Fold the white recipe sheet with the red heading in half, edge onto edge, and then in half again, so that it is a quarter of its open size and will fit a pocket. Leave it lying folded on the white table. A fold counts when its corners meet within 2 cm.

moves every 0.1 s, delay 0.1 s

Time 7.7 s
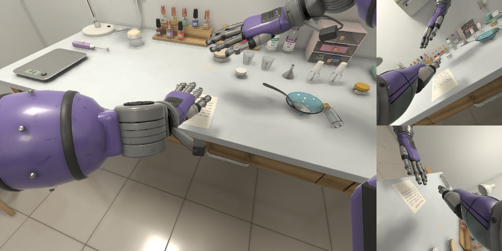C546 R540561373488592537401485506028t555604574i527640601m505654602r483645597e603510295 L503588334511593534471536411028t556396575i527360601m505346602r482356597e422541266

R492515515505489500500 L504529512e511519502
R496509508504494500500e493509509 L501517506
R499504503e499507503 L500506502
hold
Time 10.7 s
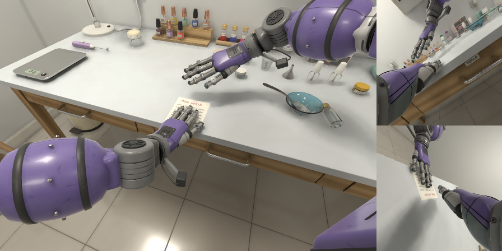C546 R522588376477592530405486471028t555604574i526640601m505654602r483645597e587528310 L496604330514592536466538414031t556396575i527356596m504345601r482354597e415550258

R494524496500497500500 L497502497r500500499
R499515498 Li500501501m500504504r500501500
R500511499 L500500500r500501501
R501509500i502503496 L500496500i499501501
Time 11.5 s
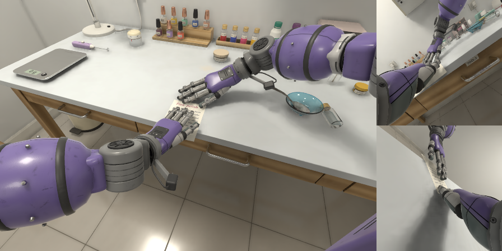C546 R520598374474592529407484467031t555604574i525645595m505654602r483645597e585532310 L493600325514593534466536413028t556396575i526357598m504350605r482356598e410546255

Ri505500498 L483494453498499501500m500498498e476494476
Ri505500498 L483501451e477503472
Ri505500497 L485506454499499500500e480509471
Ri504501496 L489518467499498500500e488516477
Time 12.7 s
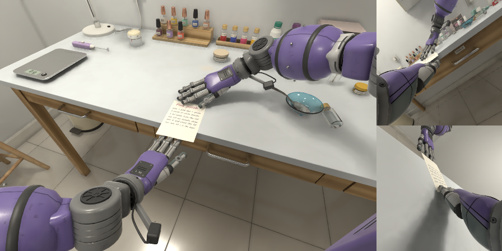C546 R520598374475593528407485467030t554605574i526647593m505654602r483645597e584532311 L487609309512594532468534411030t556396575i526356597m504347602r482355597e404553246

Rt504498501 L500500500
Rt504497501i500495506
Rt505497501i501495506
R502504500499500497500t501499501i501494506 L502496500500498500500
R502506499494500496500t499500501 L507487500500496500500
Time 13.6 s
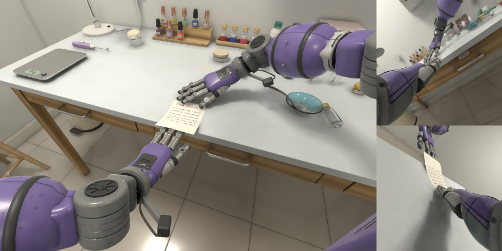C546 R520599373477595520406484469032t558602575i525645595m505654601r483645597e581532312 L489600310510594533473534410030t556396575i526356597m504347602r482355597e406548251

Ri504492509 L503476509
Rt498501500i505492509 L504477512
Rt494502500 L504479515
Rt498501500i505491509 L505480518e507482511
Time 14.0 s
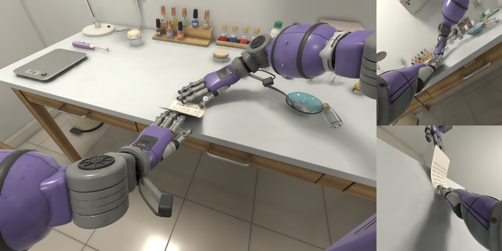C546 R520599373477595520406484469030t556604574i525645595m505654601r483645597e581532312 L491590314510594532473534410030t556396575i526356597m504347602r482355597e408541254

Rt501500500 L506483521e509483512
Ri505491509 L506487522
L506492522
Rt501500500i505491509 L506497522
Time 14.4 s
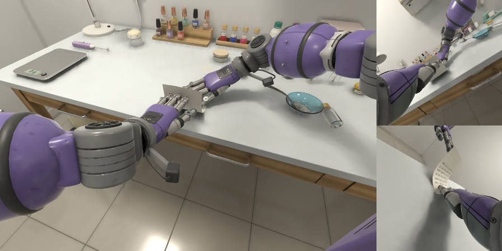C546 R520599373477595520406483469030t556604574i526644596m505654601r483645597e582532312 L493583323510594532473534410030t556396575i526356597m504347602r482355597e412535259

L506504520
Ri506491509 L505509517
L504514513
Ri506490510 L503517509e506509503
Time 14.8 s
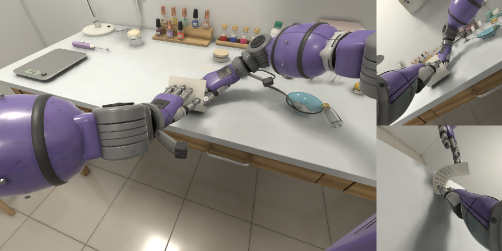C546 R519599373477595520406483469030t557604574i526644596m505654601r483645597e582532312 L496585331510594532473534410030t556396575i526356597m504347602r482355597e416538262

Rt499500500 L502519506e505510502
L501518503e503512500
L500515500e502511499
L499508500
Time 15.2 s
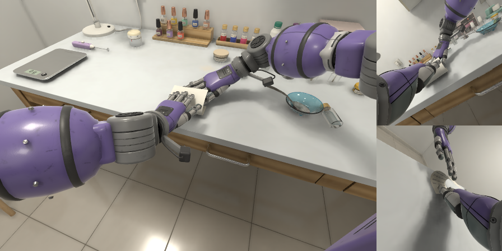C546 R519599373477595520406483469030t555604574i527644596m505654601r483645597e581532312 L496593333510594532473534410030t556396575i526356597m504347602r482355597e418542262

L500502500
L500500500
hold
hold
Ri505490510 L499504498
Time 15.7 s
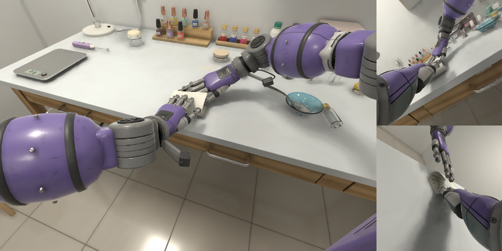C546 R519599373477595520406483469030t555604574i527644596m505654601r483645597e581532312 L496594333510594532473534410030t556396575i526356597m504347602r482355597e418543262

R502505501502499497500 L498508494
R500502503506496498500 L498511494
R497498506510493500500i505489510 L499510497
R498496505508495500500 L500508499
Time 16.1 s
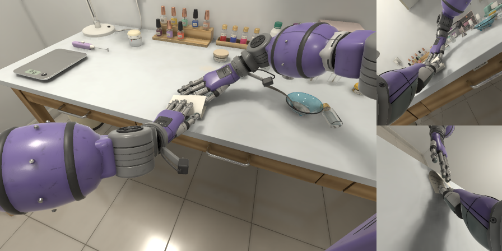C546 R518597375474593525408484464029t555604574i528642599m505654601r483645597e581532312 L495598331510594533473534410030t556396575i526356597m504347602r482355597e417546261

R501495503 L500506500
R504495508502499498500i502494506 L500505500
R505496515i500497503 L500505500
R505496517i499500500 L500507501
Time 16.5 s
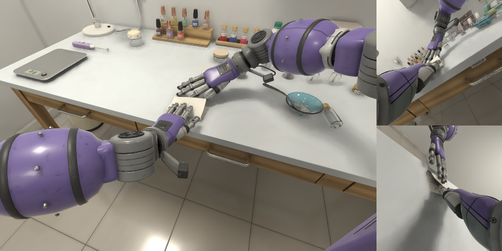C546 R519595377473592528409485461026t555604574i531636604m505654601r483645597e581532312 L495600331510594532473534410030t556396575i526356597m504347602r482355597e417547261

R505496516i498502498 L500508500
R503494511i497506494 L501508499
R501493506i497507494 L500507500e501502500
R501495502i498505495 L500505500r500501501e501500501
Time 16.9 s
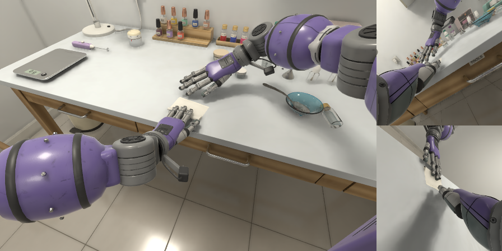C546 R521593383474592528409486461029t555604574i528641599m505654601r483645597e574533315 L496603331510594533473534410030t556396575i526356597m504346601r482354596e418550260

hold
R500500500
Ri499499500 Li501501501r500502503
R501500500500501500500i500503496 Lm501502502
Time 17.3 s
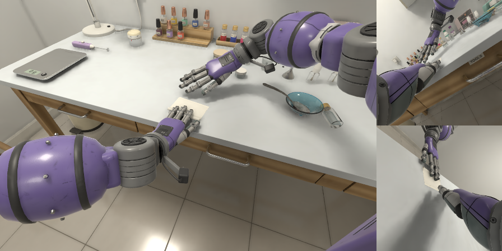C546 R521592383474592528409486461028t555604574i527641601m505654601r483645597e574532315 L496604331510594533473535410031t556396575i526356596m504345601r482354596e418550260

R504501493500506500500 Lr500503503
R506502484500511500500 Lm501502503
R508502479500513500500
R507503479500513500500i500499500 Li500501501m500503503
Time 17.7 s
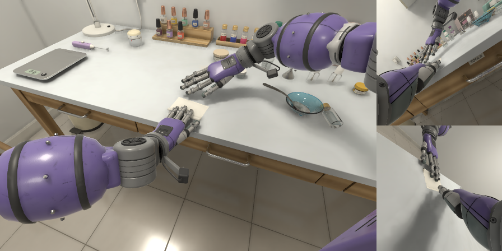C546 R523593377479593532404487475028t555604574i526641600m505654601r483645597e587529309 L496604331510594533473535410031t556396575i527356596m505345601r483355597e417550260

R503506485500508501500i500503496 Lm500503503
R499511490 Li500501501r500502502
R498514495 L499502500i500501501
R499513499 L499500500m500503504
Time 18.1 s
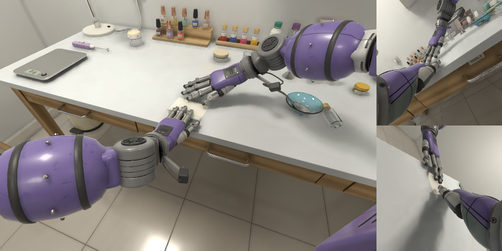C546 R524597373481592533403486482029t555604574i526641600m505654601r483645597e592529306 L496604331510594533473535410030t556396575i527357597m504346601r482355597e417550260

R500509500i501499500 L500494500
Ri502499500 L499488500
Ri504499500 L495489499499505500500m500501501r500499500
Ri504499499 L491495499500511500500i500499499m500499498r500498499
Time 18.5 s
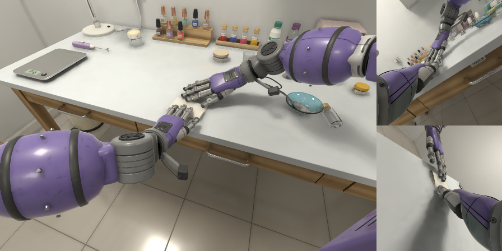C546 R524598373479592533403484482030t555604574i524643597m505654601r483645597e592530306 L495600331511594532471534411028t556396575i527357597m504349605r483356599e416547260

Ri505499499 L488499499500514500500m500498497
Ri505499499 L489500498500513500500r500500499
Ri505499498 L493505498500508500500e492491495
Ri506500497 L497512497
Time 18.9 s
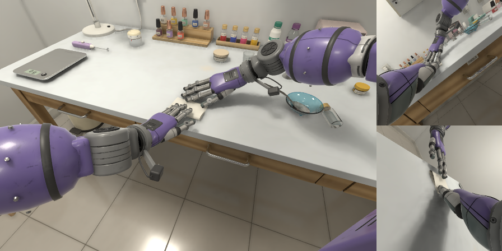C546 R524598373479592533403484482030t555604574i525644597m505654601r483645597e592530306 L491600330516594531456535417030t556396575i527356597m504347602r483356599e411543257

Ri505500496 L500518498r500501500
Rt499500500i504499499 L500521499r500501500
Rt499500501i502502497 L500518499499500500500i500501501r500501500
Ri500500502 Lm500502503r500503503
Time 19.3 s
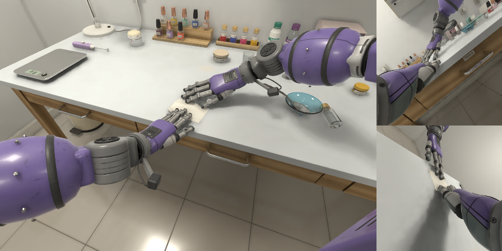C546 R524599373480592533403485482030t554604574i530645591m505654601r483645597e592530307 L491605330517593533455538419032t556396575i527354594m504344598r483353595e411548255

R500502501i500499503 L500512499i500503504r500502501
Ri498497505 Li500504505m500505506r500504504
Rt502499501i497498504 L500509499t499499500i500505506r500504504
Ri497497505 L500500499m501506507r499503501
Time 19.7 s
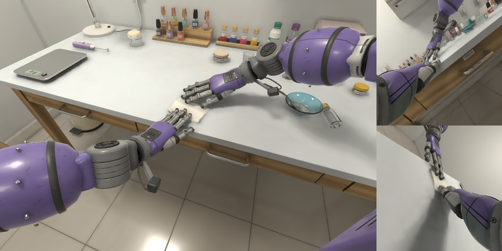C546 R524599373480592533403485481030t553605574i529646593m505654601r483645597e592530307 L491606330518592534456539419032t555396575i526354594m504344598r482353595e410550255

Rt503499501i497496506 L500491499t500499500i500506507m501507508
Ri498495506 L504487499495495501500
Ri498495507 L510486499497488501500t499500500m501504505r500501501e510494511
Rt501499501i499495506 L513490501499484501500t499500500i500499499m500499499r501499501e516503513
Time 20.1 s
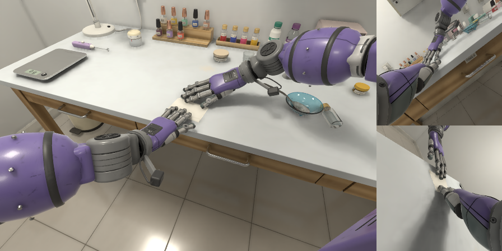C546 R524598373479592532403485481030t555604575i526645595m505654601r483645597e592530307 L493601329514594531462534414027t557397574i526360600m505350606r482356596e412545257

Rt503499500i500495506 L513494504500482500500t493497500i500497497m499497497
L514497506500482500500m499497496r500500501
Ri501494506 L516499508500481501500t500499500
Rt503499500 L516501510500481501500t501500500e535510518
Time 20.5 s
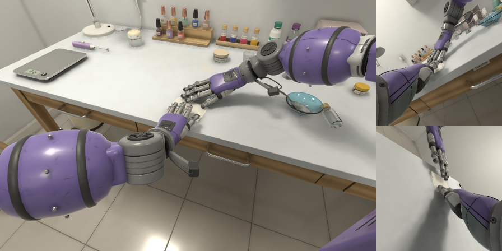C546 R524598373479592532403485481030t556604574i525645595m505654601r483645597e592530306 L498599331507594534484534407027t552395574i526357597m504347603r482355597e419549262

Ri502494506 L516503511500481500500e538509517
L516506510500481500500t501500500
Rt500499501i502494506 L515509509500483501500t501500500e539518508
R502500501t500499501 L509510505500489501500e525518501
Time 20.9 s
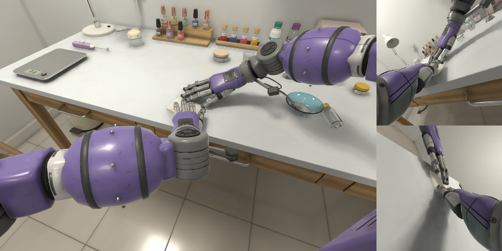C546 R523598373479592532403485482031t558603574i525644596m505654601r483645597e592530306 L504601336496594533514534407029t555396574i526357597m504347602r482355597e439556269

R501495501t499500501i502494507 L503510501500497500500t501501500e509514497
R501488502t499501500i502495506 L495507497501507500500
R502482503t498501499 L488504493500514500500t500500501
R503478507i500502498 L485502491499518500500i500501500
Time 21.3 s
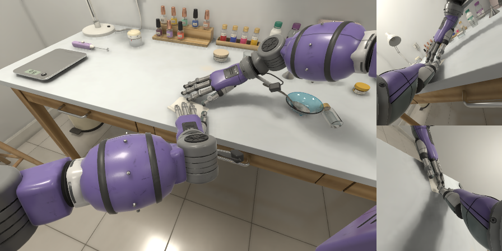C546 R524593373480592533403486481028t556603575i528638602m505654601r483645597e593528306 L503604335497594535508535406031t556396574i527356596m504345600r482355597e436559267

R505478510i499504495 L484502491499519500500m501502503
R505481510i499504495 L484502493499519500500r501501501e465488486
R504485507 L484502494499519499500i500501501m501503504e467485486
R502492504 L484502495499519499500
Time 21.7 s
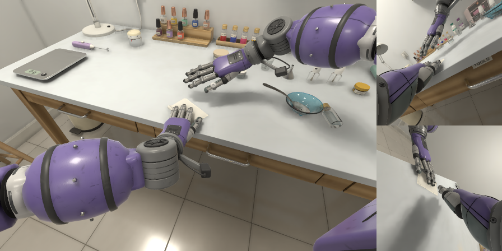C546 R526585377480592533403486481030t556604574i527643597m505654601r483645597e592525306 L497604332507594534482535408031t555396575i527356596m505345600r483355597e421555261

L485502496499519500500i500501502
Ri500501500 L485502497499519500500m500504504r500501502
R500500500 L485502498498518499500m500504505
L485502499498518499500
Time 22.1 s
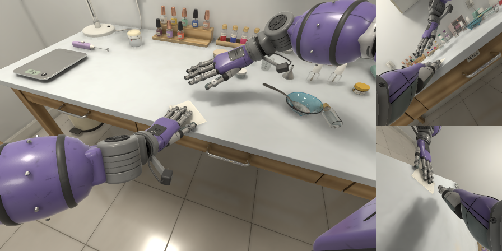C546 R526584377480592533403486481030t556604574i527644596m505654601r483645597e592525306 L491604331516594531457535417031t555396575i527356596m504345600r483354597e412548256

L486502500499519500500i500502502m500505505r500501501
L487503500499519500500m501505505r500501500
L487503502498518500500m501505505r500501500
L487502503498518500500m501505506r500501501
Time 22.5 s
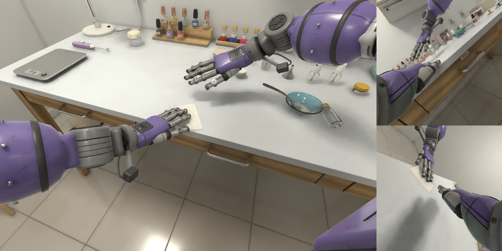C546 R526584377481592533403486481030t556604574i527644597m505654601r483645597e592525307 L486604331524593526436536432030t555396575i527356596m504346600r482355597e410534258

L488502504498518501500
L488502505499518501500i501502502e523473517
L489502506499519501500m501506506e521487514
L490502506498519501500e520497513
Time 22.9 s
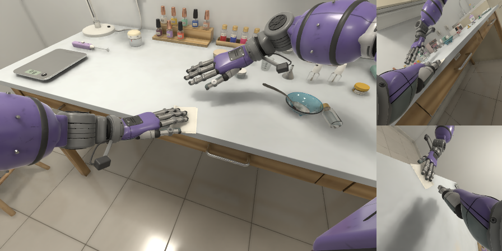C546 R526584377481592533403486481030t556604574i527644597m505654601r483645597e592525306 L481604334531593519420536452029t555396575i527357597m504346602r482355598e418524264

L492502505498518502500e518504512
L494502502498512502500i500500501r500500499
Lm501505506
L499503499
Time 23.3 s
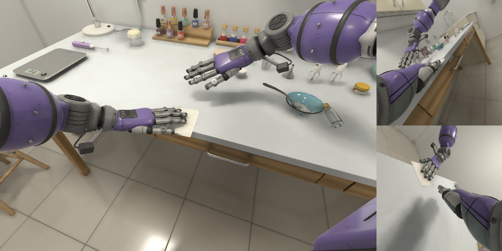C546 R526584377480592533403486481030t556604574i527644597m505654601r483645597e592525306 L479603335533594513413535465030t555396575i527357597m504346601r482356597e422525267

Lm502505506
L500503499499501501500
L499503500499505501500i499501501r500500501
L497502501500509501500m501506506e507509504
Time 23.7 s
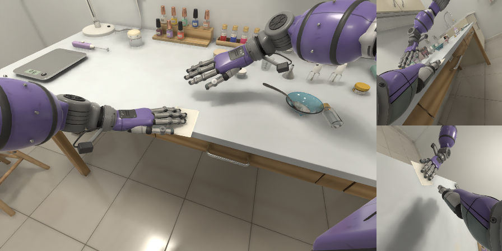C546 R526584377480592533403486481030t556604574i527644597m505654601r483645597e592525306 L479604335534593512413536467030t555396575i527357597m504346602r482355597e423526267

L497498500499508502500
L498493499499503502500m502506506e499498500
R496500499500496500500 L500491497499499501500i500500499e492494495
R492500498500492500500 L501490495500495501500i500499499m501502502e488490493
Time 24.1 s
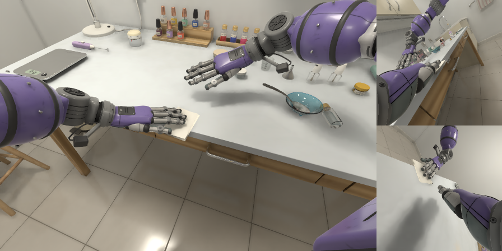C546 R526584377480592533403486481030t556604574i527644597m505654601r483645597e592525306 L478602335534594510410535473027t555396575i527357598m505351606r482355598e423527267

R489501497500491500500 L502491494500494501500m499497497
R489501496500490500500 L502491492500493500500m499495495
R489503491500493500500 L501494482500489500500
R489504485 L501495470500484500500
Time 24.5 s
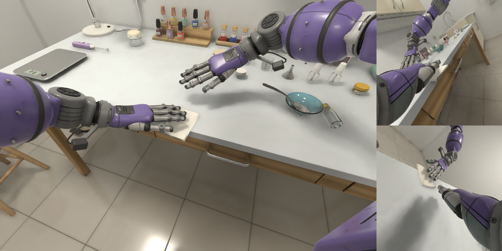C546 R521585374476592530407486467030t556604574i527644597m505654601r483645597e587526309 L479598330531594514415534461029t555396575i527356597m505348603r482355598e416521262

R491504482 L501496468500484500500
R493504484 L501498475500487499500
R494505487 L501501480500489499500
R494505488 L501501480500489500500
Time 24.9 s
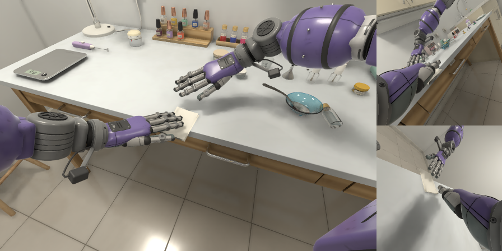C546 R517587368476592530407486467030t556604574i527644597m505654601r483645597e591525307 L479597319528594521425535443030t555396575i527356597m505347603r482355598e404520251

R495505487 L500500479500490500500
R496506487 L500500480500490500500
R496507488 L501501480499490500500
R496507488 L501502480499490500500
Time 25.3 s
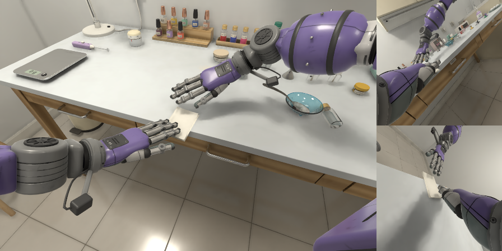C546 R515590362476592530407486467030t556604574i527644597m505654601r483645597e593526306 L479597310524594524435534432030t555396575i527356597m505347603r482355598e398525244

R496507490 L501503482500491500500
R497507493 L502504485500491500500
R498507495 L503506487500490500500
R499507495 L503507488500490500500
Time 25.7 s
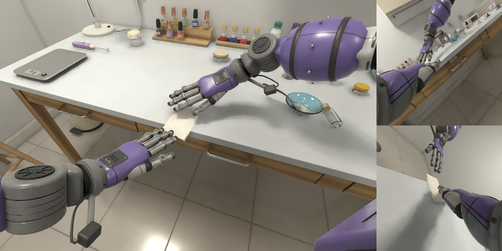C546 R514592359476592530407486467030t556604574i527644597m505654601r483645597e594526305 L479599304521594527445534424030t555396575i527356597m505347603r482355598e395531240

R499509496 L505515490500488500500
R499512497 L509526494500485500500
R500513499 L513526504500485500500
R500513499 L514518513501488501500
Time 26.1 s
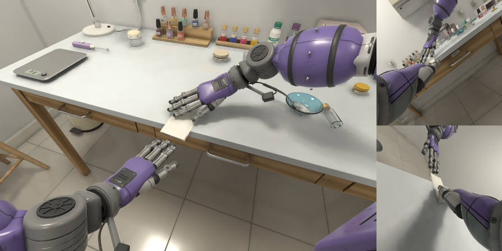C546 R514597357476592530407486467030t556604574i527644597m505654601r483645597e594528305 L482607301515594530461534414030t555396575i527356597m505347603r482355598e397545239

R500508500 L512507519501493501500
R500505500t502499500 L509501520
Ri502497503 L505499514
R500504500t503499501
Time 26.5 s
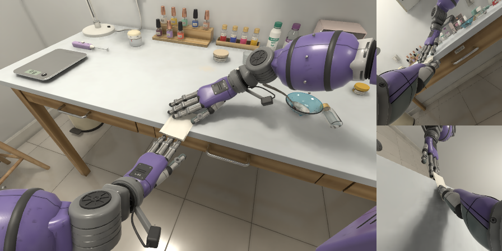C546 R513599357474592529407485467031t555604573i525646594m505654601r483645597e594529305 L487609309512594532469534411030t555396575i527356597m505347603r482355598e404552247

Rt504499501i503496503
Rt501499502i503496504
Rt500499502i503495505
R502504497500503498500 L494493502500503500500
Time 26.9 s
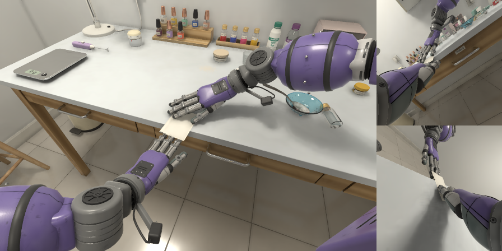C546 R513599357474592529407484467030t555605574i526645594m505654601r483645597e594529305 L487609309512594532469534411030t555396575i527356597m505347603r482355598e405552247

R503505494498506497500i503495506 L487483504500507500500e487475494
R502505495498505497500t501499502 L490478504500506500500e489472497
Rt502499501i503494507 L497478504
L502481507
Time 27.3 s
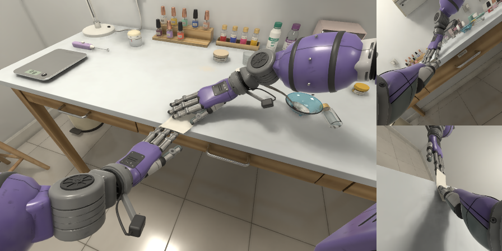C546 R514599356477593527405484474030t555604575i526645594m505654601r483645597e595529305 L483601311514594532462534414030t555396575i527356597m505347603r482356598e401543246

R501504500i503494508 L504483511
Rt502499500i504493508 L506486514
L507489516
Ri504492508 L507494516
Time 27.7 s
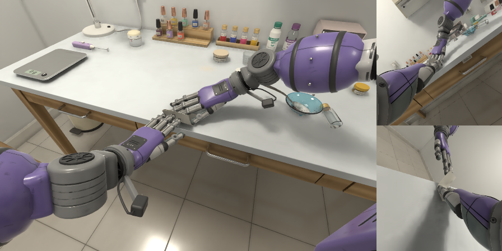C546 R514599356476593527405484474031t556603575i526645595m505654601r483645597e595529304 L485595315514594531462534414029t555396575i527356597m505347603r482356598e402539249

R500505500501500497500t500501500 L507498517e509494512
Ri504492509 L507500516
L505501512m499499499
Rt501500500i504491510 L502503507
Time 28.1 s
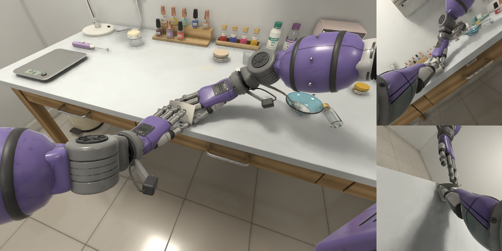C546 R514599356476593527405484474031t556604575i527645595m505654601r483645597e595528304 L489594323514594531462534414030t555396575i527356597m505347602r482356598e407536255

Rt499500500 L501505503
R501501500503500497500i504491510 L500504501
R500496500504500498500t497501500i503490510
R500494501504499498500t500501500
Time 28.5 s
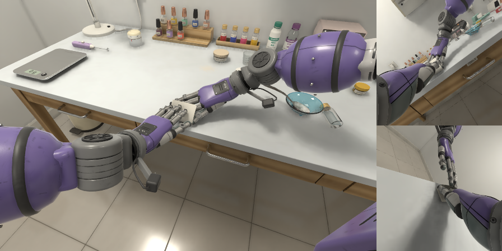C546 R514597356476593529405484474029t556604575i528642599m505654602r483645597e596528304 L489595323514594532462534414030t555396575i527356597m504346601r482356598e408538255

R501493500t499501500i502493506 Lm500501501
R501495500501500498500t501500500i502496503
Rt502500500i501499501 L500501500499500500500m500502502
Rt500500499i501501499m500501499 Lm500503503
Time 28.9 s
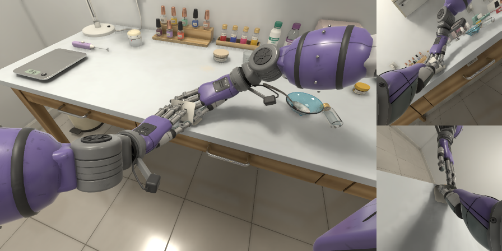C546 R514595356478593531405486473026t557604575i529637603m505653603r483645597e597526303 L489595323514594532463535414031t555396575i527356597m505345600r482356598e407538255

Rt500500499i500502498 Lm500503503
Rt499501500i499503497
R500498500i499504496m499501498 L500500500m499503503
R500496500i499504496 L500498500
R500496500i498504496 L500498500m500503504
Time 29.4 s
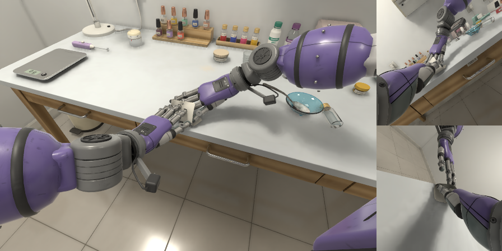C546 R514595356478593531405487473027t557604574i528640600m504652603r483645597e597526303 L489595323514594532463535414030t555396575i527356597m504346601r482356598e407537254

R500497500i498504496 Lm500503504
Rt499500500i498503496m501502498
hold
Rm502502498 L501501500m500504505
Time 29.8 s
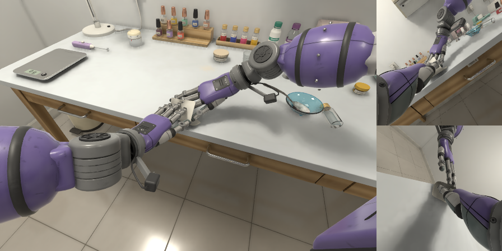C546 R514594356479593531405487473029t556604574i527643597m503653602r483645597e597526303 L489594323514594532463535414030t555396575i527356597m504346601r482356598e407537254

hold
R500499501 L501503500
R501500504i499503497m502501499 L501505501i501501500
R503500508m502501499 L501506501
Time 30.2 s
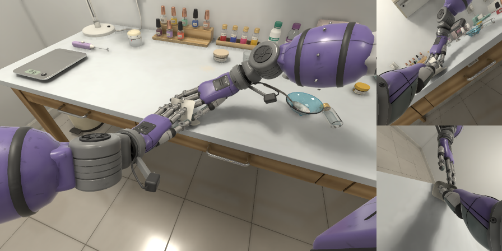C546 R515594357479593531405487473030t556604574i527643597m504654601r483645597e596526303 L489595323514594532463535414030t555396575i526356597m504346601r482356598e407538255

R505500511 L501508502m501505505
R505500512i498501498 L501508502
R506499514i498501498m499499501 L501509502
R507500514 L501509502
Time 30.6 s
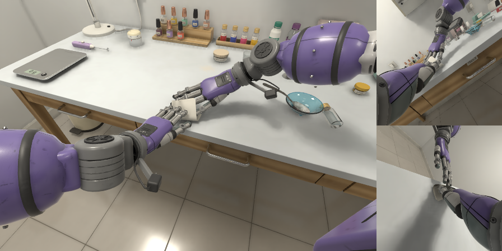C546 R517594362478592531405486473030t556604574i526644595m505654601r483645597e595527305 L489598324514594532463535414028t555396575i527357597m504349604r482355598e408540255

R507500515i499501499 L501509501
R507499515i500500501 L501509501m500500501
R506498513i501499502 L501510502m500499500
R504497510 L501509502
